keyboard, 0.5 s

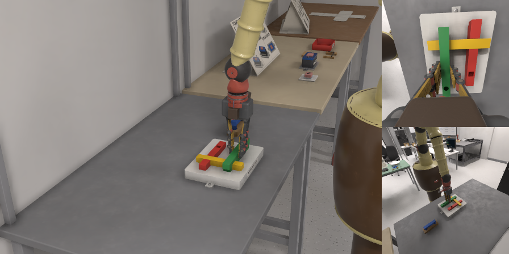R 133 747 1430, 0 100 0, -91 0 42, 23. Base. Camera 811, -1 42 91, 100 3 0

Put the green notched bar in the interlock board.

> f12 x23
